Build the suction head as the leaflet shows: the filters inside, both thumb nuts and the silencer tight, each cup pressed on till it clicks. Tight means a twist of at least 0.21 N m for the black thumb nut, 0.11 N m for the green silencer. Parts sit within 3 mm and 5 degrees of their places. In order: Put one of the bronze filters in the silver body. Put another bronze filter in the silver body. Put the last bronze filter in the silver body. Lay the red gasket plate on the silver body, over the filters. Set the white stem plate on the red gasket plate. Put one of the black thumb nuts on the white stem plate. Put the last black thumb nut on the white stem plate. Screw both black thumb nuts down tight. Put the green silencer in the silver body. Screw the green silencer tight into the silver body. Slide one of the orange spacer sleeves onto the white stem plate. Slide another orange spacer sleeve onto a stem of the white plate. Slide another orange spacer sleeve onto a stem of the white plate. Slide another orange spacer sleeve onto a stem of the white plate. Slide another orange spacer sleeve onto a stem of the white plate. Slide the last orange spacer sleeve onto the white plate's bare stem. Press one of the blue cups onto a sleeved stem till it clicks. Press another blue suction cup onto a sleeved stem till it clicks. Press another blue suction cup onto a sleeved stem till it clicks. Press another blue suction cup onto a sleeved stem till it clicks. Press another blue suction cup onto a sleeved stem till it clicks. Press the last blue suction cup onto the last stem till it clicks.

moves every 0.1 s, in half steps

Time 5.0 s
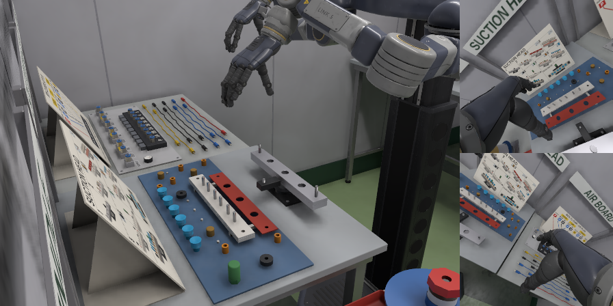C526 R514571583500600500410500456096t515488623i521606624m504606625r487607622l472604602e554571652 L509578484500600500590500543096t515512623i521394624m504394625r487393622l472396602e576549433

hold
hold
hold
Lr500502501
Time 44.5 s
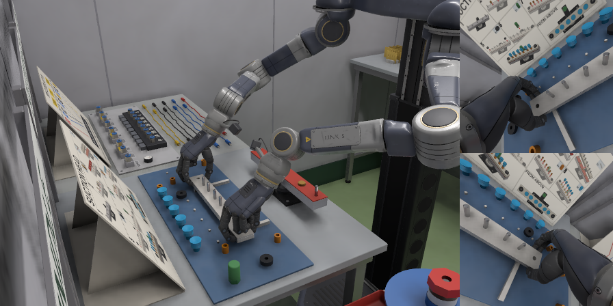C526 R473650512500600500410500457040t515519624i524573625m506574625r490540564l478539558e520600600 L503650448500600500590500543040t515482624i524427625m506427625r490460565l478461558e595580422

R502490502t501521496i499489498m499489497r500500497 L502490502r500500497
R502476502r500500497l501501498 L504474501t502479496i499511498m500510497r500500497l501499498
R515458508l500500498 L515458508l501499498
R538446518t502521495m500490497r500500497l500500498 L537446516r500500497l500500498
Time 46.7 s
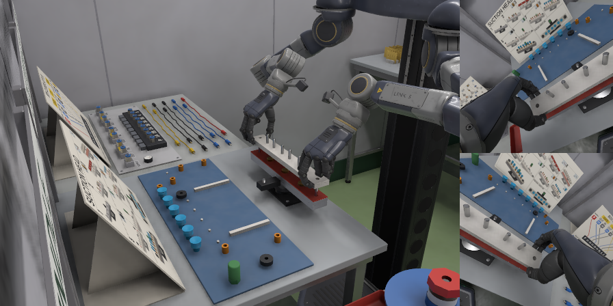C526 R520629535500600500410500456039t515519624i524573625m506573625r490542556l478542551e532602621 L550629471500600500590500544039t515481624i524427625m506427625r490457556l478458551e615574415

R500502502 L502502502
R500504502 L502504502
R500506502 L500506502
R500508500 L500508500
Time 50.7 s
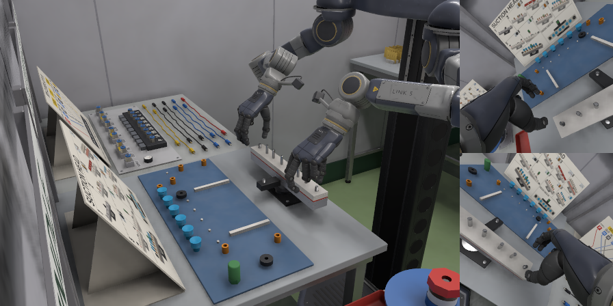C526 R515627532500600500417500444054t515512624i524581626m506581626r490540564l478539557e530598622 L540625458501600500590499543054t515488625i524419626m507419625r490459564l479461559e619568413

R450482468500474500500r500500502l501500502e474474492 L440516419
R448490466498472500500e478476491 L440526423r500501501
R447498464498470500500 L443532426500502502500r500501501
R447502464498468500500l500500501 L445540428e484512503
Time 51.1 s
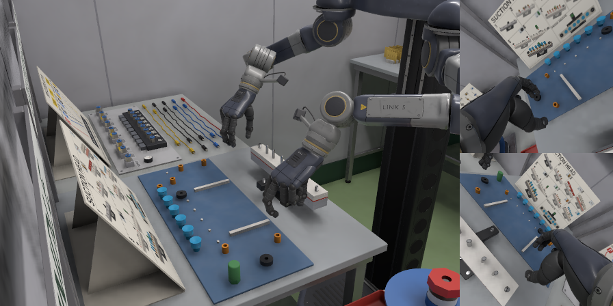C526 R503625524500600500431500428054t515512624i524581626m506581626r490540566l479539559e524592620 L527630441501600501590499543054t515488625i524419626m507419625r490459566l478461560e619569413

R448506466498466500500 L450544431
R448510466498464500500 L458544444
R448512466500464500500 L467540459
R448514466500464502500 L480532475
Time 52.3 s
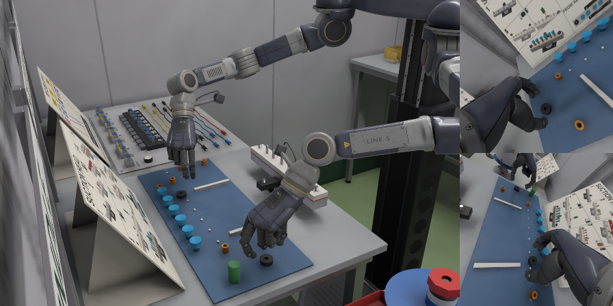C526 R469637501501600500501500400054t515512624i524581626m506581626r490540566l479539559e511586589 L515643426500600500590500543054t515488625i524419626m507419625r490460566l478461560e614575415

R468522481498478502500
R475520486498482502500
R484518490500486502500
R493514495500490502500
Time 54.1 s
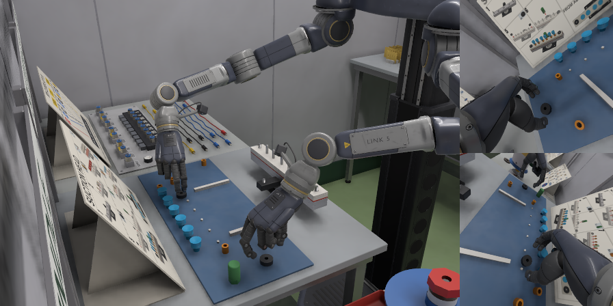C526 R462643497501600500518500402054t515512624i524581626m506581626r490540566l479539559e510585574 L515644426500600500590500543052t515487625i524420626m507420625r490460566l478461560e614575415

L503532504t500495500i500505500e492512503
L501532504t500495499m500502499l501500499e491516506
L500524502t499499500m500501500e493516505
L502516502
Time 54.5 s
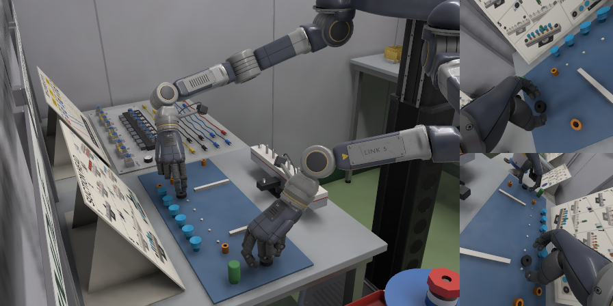C526 R462643497501600500518500402054t515512624i524581626m506581626r490540566l479539559e510585574 L515651426500600501590500543041t515481624i524424626m507425625r490460566l479461559e613578416

L502508502
hold
hold
Lt500496500i500505500m500504500
L502498502t500495500i500506500m500505500
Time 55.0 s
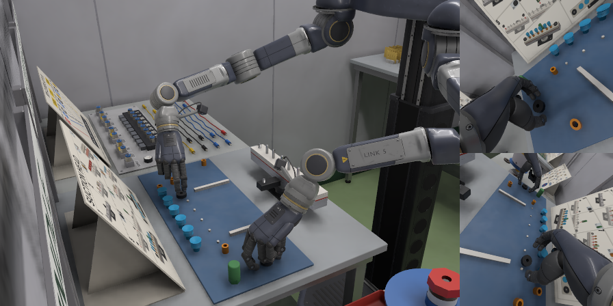C526 R462643497501600500518500402054t515512624i524581626m506581626r490540566l479539559e510585574 L515652426500600501590500543041t515482625i524425626m507425625r490460566l479461559e613579416

Lt500495500i500506500m500505500
Lt500495500i500506500m500505500
Lt500495500i500506500m500505500
Lt500495500i500506500m500505500
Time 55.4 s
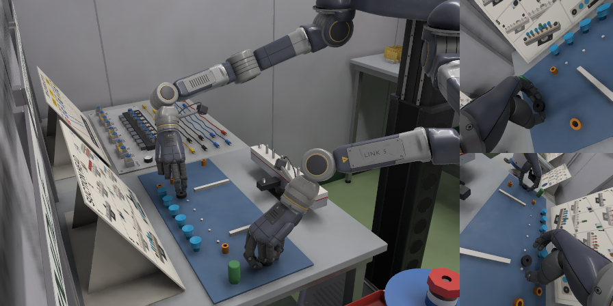C526 R462643497501600500518500402054t515512624i524581626m506581626r490540566l479539559e510585574 L515652426500600501590500543027t515476625i524434626m507432625r490460566l479461559e613579416

Lt500495500i500506500m500505500
Lt500500499i500501500m500505500
Lt500497499i499503499m500501499
Lt501491498i499505498m500502498r500500499
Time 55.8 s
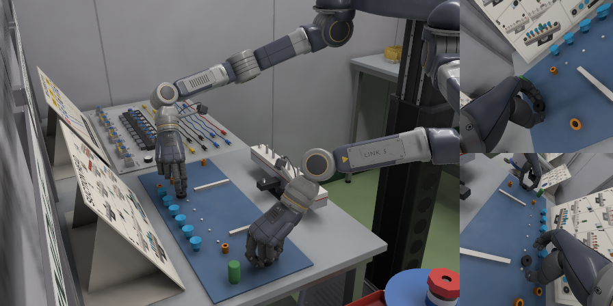C526 R462643497501600500518500402054t515512624i524581626m506581626r490540566l479539559e510585574 L515652426500600501590500543024t515476624i524436626m507436626r490460566l479461559e613579416

Lt502485497i499507498m500504498r500500497l500500498
Lt502485496l500500497
L502496502i499507498m499505499r500500497
L505480505i499508498m499506498r500500497l501500497
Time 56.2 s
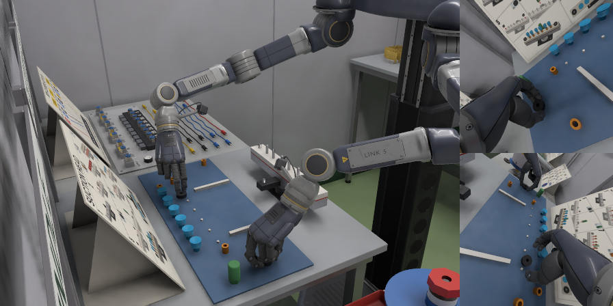C526 R462643497501600500518500402054t515512624i524581626m506581626r490540566l479539559e510585574 L515652426500600501590500543022t515473624i524436626m507436625r490460563l479461557e613579416

L510460512t501487497r500500497
L526446534i498509498r500500497l501499498
L544438557t501486497i498510497r500500497l500500498e521470490
L557442572l500500498e523474492
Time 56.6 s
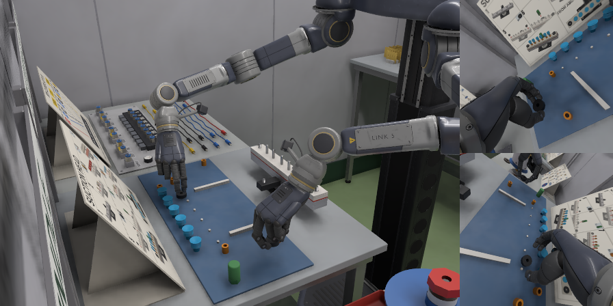C526 R462643497501600500518500402054t515512624i524581626m506581626r490540566l479539559e510585574 L521641433500600500590500543021t515473624i524436626m506437625r490460559l479460554e617574415

L564450578t502485496r500499498l500499498e521480494
L565456584
L567460586
L567466586r499499499l500499499e496498501
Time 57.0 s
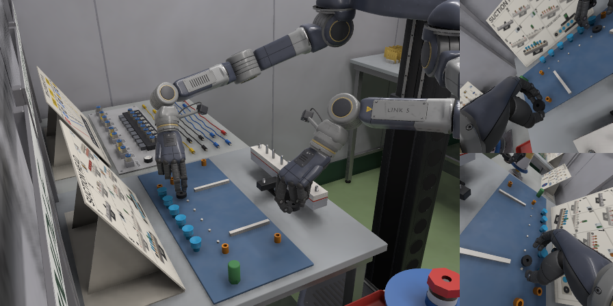C526 R462643497501600500518500402054t515512624i524581626m506581626r490540566l479539559e510585574 L535631451499600500590501543021t514473624i524437626m506437625r491459558l479459552e622572414

L567474586e486498500
L560482577e476506504
R502498502 L552492566r500499499e472510505
L536504547
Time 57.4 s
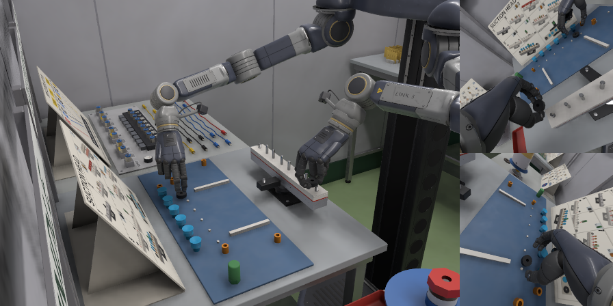C526 R462643497501600500518500402054t515512624i524581626m506581626r490540566l479539559e510585573 L548627467499600500590500543021t514473624i524437626m506437625r490458557l479459551e618573414

L521510527
L510508512
hold
L502500502
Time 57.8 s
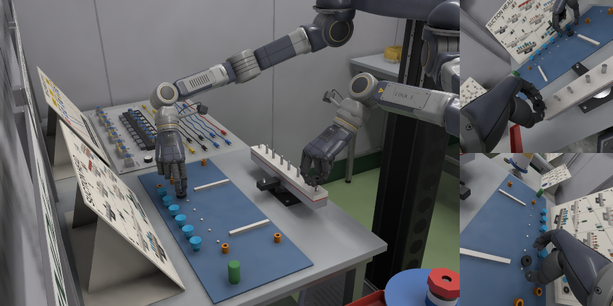C526 R462643497501600500518500402054t515512624i524581626m506581626r490540566l479539559e510585573 L550628470500600500590500543021t514473624i524437626m506437625r490458556l479459551e617575415

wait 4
L500500502
hold
L502500502
hold
hold
R502510502t500504500i500496500m500495500 L502502502
R502524502t500505500i500495500 L502506502
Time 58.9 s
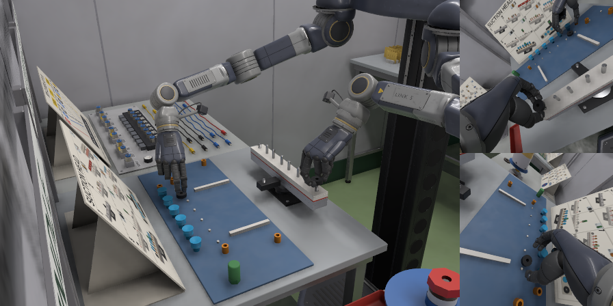C526 R462643497501600500518500402054t515512624i524581626m506581626r490540566l479539559e511585573 L550629470500600500590500543021t514473624i524437626m506437625r490458556l479459551e617575415

R504532501t500501500i500499500m500499500 L502506502
R504532501t500506499i500497499m500497499r500500499 L502506502
R502526502t500502500i500499500m500499500r500501500 L502506502
R502518502t500506499i500496499m500496499r500500499 L502506502
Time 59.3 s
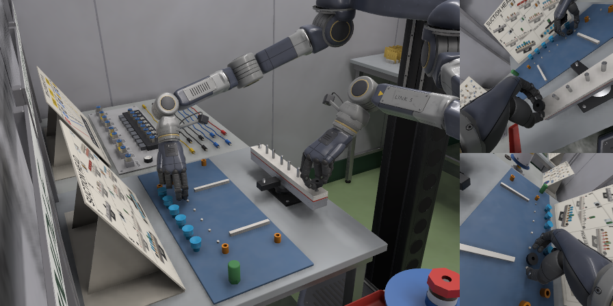C526 R462651497501600500518500402042t515519624i524576625m506576625r490540566l479539559e512588571 L550631471500600500590500543021t514473624i524437626m506437625r490458556l479459551e617576415

Rt500499500i500499500m500500501r500500501
Rm500501500
Ri500501500m500501500
hold
Rt500503500i500497500m500496500 L500500502
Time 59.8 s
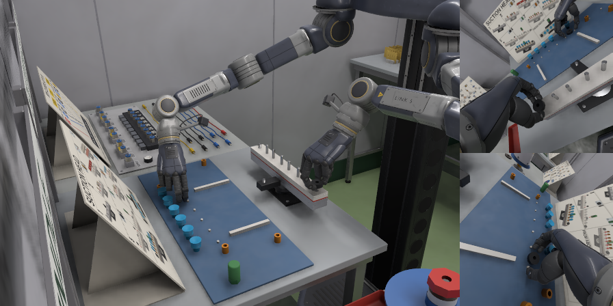C526 R462652497501600500518500402043t515518624i524575625m506576625r490540567l479539559e512588570 L550631471500600501590500543021t514473624i524437626m506437625r490458556l479459551e617576415

Rt500505500i500496500m500495500 L500502502
Rm500495500 L502504502
Rt500499500i500502500m500495500 L502506502
Rm500495500
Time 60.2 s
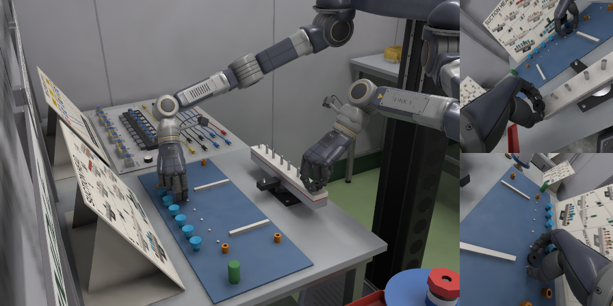C526 R462652497501600500518500402036t515520624i524573625m506569625r490540567l479539559e512588570 L550632471500600500590500543021t514473624i524437626m506437625r490458556l479459551e617577415

Rm500495500 L502502500
Rm500495500
Rm500495500
Rm500495500
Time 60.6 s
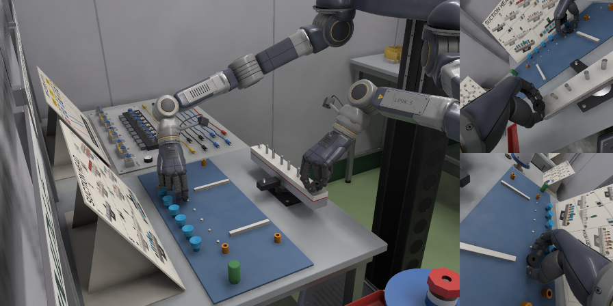C526 R462652497501600500518500402035t515519624i524575625m506563625r490540567l479539559e512588570 L550632471500600501590500543021t515473624i524437626m506437625r490458556l479459551e617577415

Rm500495500
Rm500495500
Rt500502500m500499499
Rt501507499i500498500m500498498r500500498l500500499
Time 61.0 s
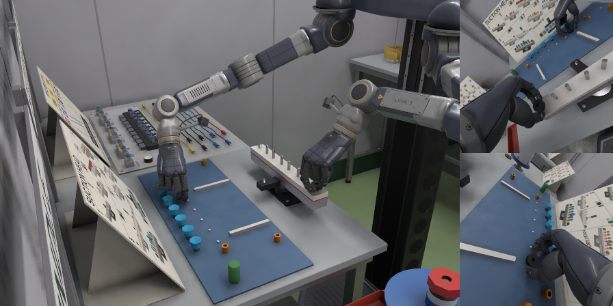C526 R462652497501600500518500402033t515519624i524575625m506560625r490540566l479539559e512588570 L550632471500600501590500543021t515473624i524437626m506437625r490458556l479459551e617577415

Rt501513498i500495499m500496497r500500497l501500497
Rm500495498
Rt500508499i500498500r500500497l501501497 Lt501489498i499507498m500504499r500499500
R504492501t500508499i500498500m499493498r500500497 L500498502t500496499i500503499m500501499
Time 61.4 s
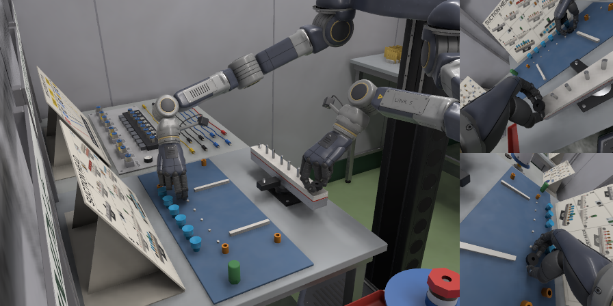C526 R462652497501600500518500402026t515524624i524571624m507559624r490540563l479540556e512588570 L550632471500600500590500543022t514473624i524436626m506437625r490458556l479459551e617577415

R504482501500504500500r500500497l500500498e496492515 Lt500501500i500499500m500499500r500501500
R509474505500510502500t500507499i500497500m500494499r500500497l500500498e494496536 L502496502t500502500i500498500m500498500r500501500
R516468511500514502500t500501500i500499500m500499501l500500498e496502551 L502492502t500503500i500496500m500496500
R528464522498516500500t500501500i500498500m500499501r500501497l500501498e499506567 L502482502t500504500i500496500m500496500
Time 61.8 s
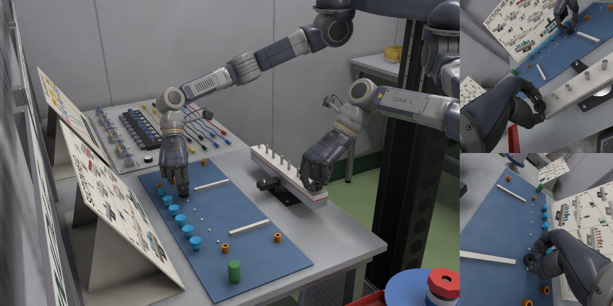C526 R464646498500600500510501400015t515531623i524569624m506553624r490540559l479540553e511588578 L550631470500600501590500543028t514476625i524433626m506433625r490458556l479459551e617577415

R539464528498520498500t500500502i500498501m500499502r500500506l500499506 L500472502t500510500i499488500m500489500r500500503l500500503
R537474526500518498500m500498501 L498474502t501507500m500490500r500501504l500501503
R520488513500510500500t500502501i500497501m500498501 L500486502r500501507l501502506
Rt500505500i500495500 Ll500502504
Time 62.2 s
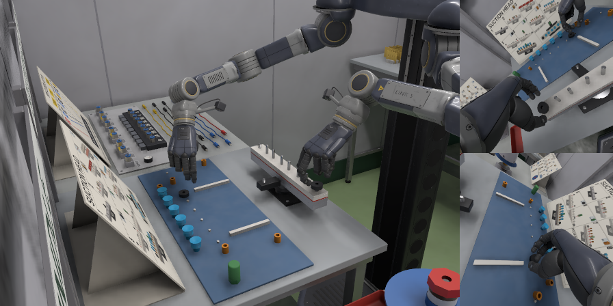C526 R470642502500600500499500400011t515532624i524566626m506551625r490540566l479539559e512589591 L550627471500600500590500543046t515484625i523422626m506423625r490460562l479460556e616575415

Rt500506500i500495500 Lr500500504l500500503
Ri500494500 Ll500500502
Rt500505500i500495500 Lr500500502
Rt500505500i500494500
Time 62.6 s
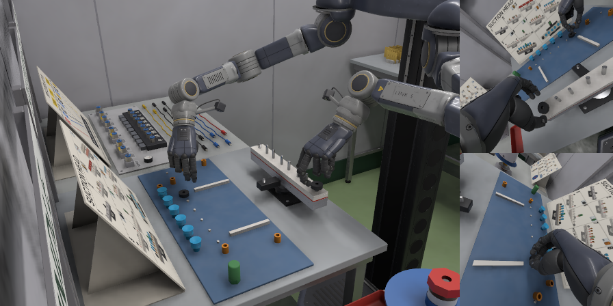C526 R470642502500600500500500400001t515539625i524559626m506551625r490540566l479539560e512589591 L550627470500600501590500543046t515484625i523422626m506423625r490460565l479461559e616575415

Rt500505500i500494500 Ll500500501
Ri500494500 Li500501500
Ri500495500
Rt500507497i499497498m500497498l500500499
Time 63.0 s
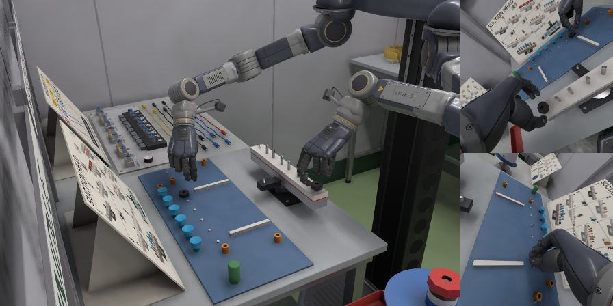C526 R470642502500600500500500400000t516541625i524553626m506551626r490540566l479539560e512589591 L550627470500600501590500543046t515484625i523423626m506423625r490460566l478461559e616575415

Rt500512495i499495497m500494497r500500497l501500497
Rt501514495i499495497m500493497
R503498504t500509497i499497499m500496498 L500496498t500498500i500502500
R503496506500504500500t500498500i500505501m500505500r500500501l500500501 L496490487t500494499i500504499m500502500r500500499l501500499
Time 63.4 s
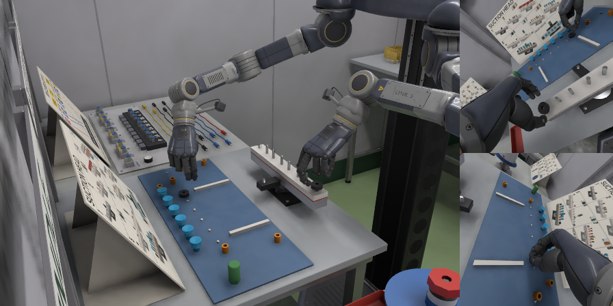C526 R470642502500600500499500400000t516544624i524553625m507551625r490540563l479539557e512589591 L550627470500600500590500543045t515483625i523424626m506423625r490460566l478461559e617575415

R504492510500508500500t499482501i501513501m500517501r500500502 L489482471t500499500i500501500m500501501r500501500l501500500
R504486513500510500500t499474500i500520500m501524501l500500502 L480470453m500501500
R503482518500514500500i500517500m499520500r500500502 L471462438t500502500r500500501
R504476522500520500500t500488500i499512500l500500501 L468462428e532464497
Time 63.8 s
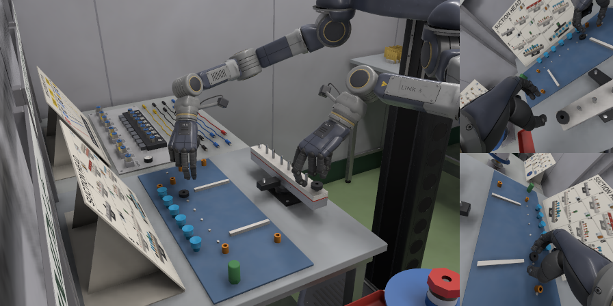C526 R470639505500600500490500401038t515520624i524573625m507574626r490540565l479539559e513589595 L544620458500600500590500543043t515482624i523424626m506424625r490460566l479461559e623570413

R505474528500524500500i500505500m499503499l500500501 L468466428e528470497
R507472531500528500500 L471476438e520480499
R508468533500530500500 L478488451
R506466536500532500500 L487502470
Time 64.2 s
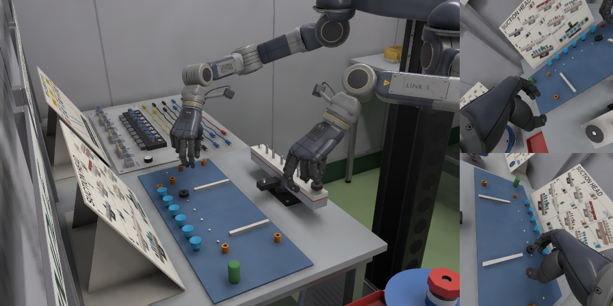C526 R471632512500600500468500405043t515518625i524576625m506575625r490540566l479539560e514587605 L538616446500600501590499543043t515482624i523424626m506424625r490460566l479461559e628565413

R506468536500534500500 L496510487498500500500
R506468536500534500500e508482537 L501508496
R506468537500536500500e506476534
R506468537500536500500e507482527
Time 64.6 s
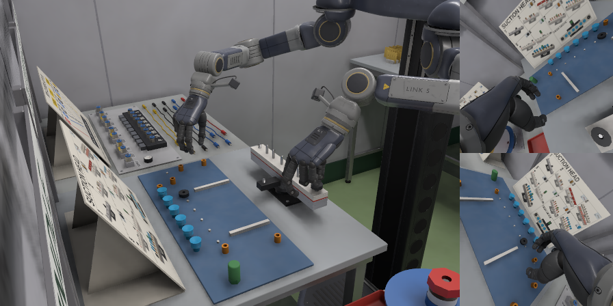C526 R472625520499600499444499417043t515518625i524576625m506575625r490540566l479539560e516583613 L538618444500600500590500543043t515482624i523424626m506424625r490460566l479461559e629566413

R508468535500536500500
R508472533502536500500
R506474534502534500500
R505478530500532500500
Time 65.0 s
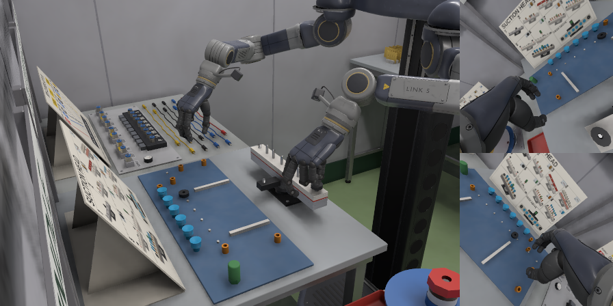C526 R473619527499600500424499435043t515518625i524576625m506575625r490540566l479539560e518581618 L538618444500600500590500543043t515482624i523424626m506424625r490460566l479461559e629566413

R505482528500530500500
R506486525500526500500
R506490521500524500500e499488504
R505496517502520500500e498492502
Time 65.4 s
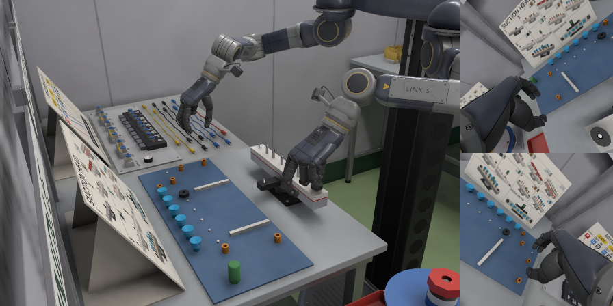C526 R474617532499600500413499451043t515518625i524576625m506575625r490540566l479539560e519580620 L538618445500600500590500543043t515482624i523424626m506424625r490460566l479461559e629566413

R504500513502514500500
R501502508500510500500
R503504506500506500500
R502504502
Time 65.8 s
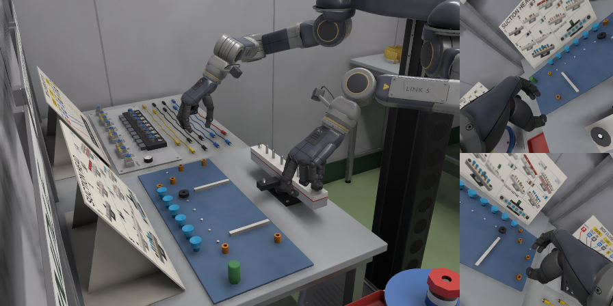C526 R474618534499600500410500457043t515518625i524576625m506575625r490540566l479539560e519581620 L538618444500600500590500543043t515482624i523424626m506424625r490460566l479461559e629566413

hold
hold
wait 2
R498504486
R493514469500496500500
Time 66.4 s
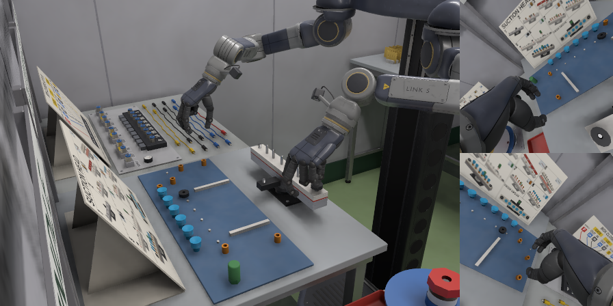C526 R474618532499600500410500457043t515518625i524576625m506575625r490540566l479539560e519581619 L538618445500600500590500543043t515482624i523424626m506424625r490460566l479461559e629566413

R487528449500492500500
R482536432500488500500e475506445
R479542420500486500500e473504436
R478546418500484500500
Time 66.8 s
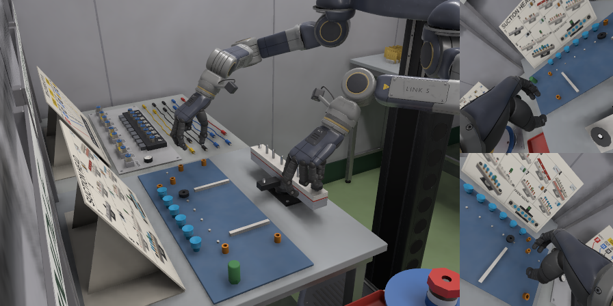C526 R470626518500600501414501449043t515518625i524576625m506575625r490540566l479539560e514582608 L538618444500600500590500543043t515482624i523424626m506424625r490460566l479461559e629566413

R479550420498484500500
R479550424498484502500
R483546438498484502500
R488542453498486502500
